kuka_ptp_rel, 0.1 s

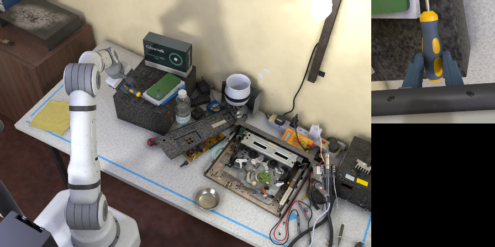R joints -28 36 91 -20 40 142, 648 256 207, 32 -8 -94, -93 15 -33, 26. Torso joints 483. Camera -329 -577 1476, 56 32 -77, 48 -88 -1

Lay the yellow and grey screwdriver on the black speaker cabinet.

PTP_REL {A1 -0.24, A2 1.31, A3 -0.82, A4 -0.30, A5 -0.38, A6 0.56}
GRIP(0.4)
